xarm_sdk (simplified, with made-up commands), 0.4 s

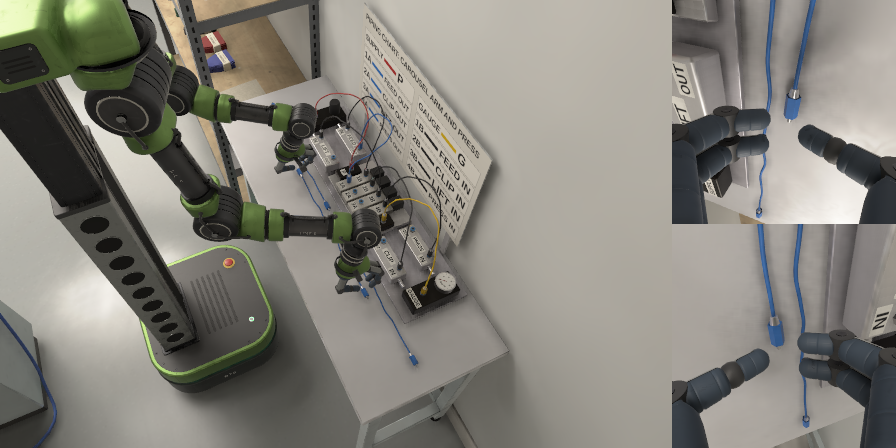R 449 -434 840, 26 -18 -95, 96 -2 27, 22, tips 0 -20 130, 12 19 131, -12 19 131. L 451 29 840, 26 18 -95, -96 -2 -27, 21, tips 0 20 130, 12 -19 130, -12 -19 130. Base. Camera 113 -953 2105, 23 49 -84, 90 -43 0
right.set_servo_cartesian([448.9, -433.5, 839.7, 164.2, 10.0, 86.0])
right.set_gripper_position(146)
right.move_thumb(0.0, -20.0, 129.7)
right.move_index(11.5, 18.7, 130.7)
right.move_middle(-11.5, 18.7, 130.8)
left.set_servo_cartesian([451.1, 29.4, 840.4, -164.4, 9.8, -86.2])
left.set_gripper_position(144)
left.move_thumb(0.0, 19.8, 129.8)
left.move_index(11.5, -18.7, 130.4)
left.move_middle(-11.5, -18.6, 130.4)
base.move(0.0, 0.0, 0.0)

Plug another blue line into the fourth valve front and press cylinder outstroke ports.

right.set_servo_cartesian([449.0, -433.9, 826.7, 167.5, 8.6, 86.5])
right.set_gripper_position(143)
right.move_thumb(0.0, -19.9, 129.6)
right.move_index(11.5, 18.4, 130.6)
right.move_middle(-11.5, 18.5, 130.8)
left.set_servo_cartesian([452.9, 29.2, 827.3, -167.8, 8.8, -87.3])
left.move_thumb(0.0, 19.7, 129.8)
left.move_index(11.5, -18.6, 130.4)
left.move_middle(-11.5, -18.6, 130.2)
base.move(0.0, 0.1, 0.0)
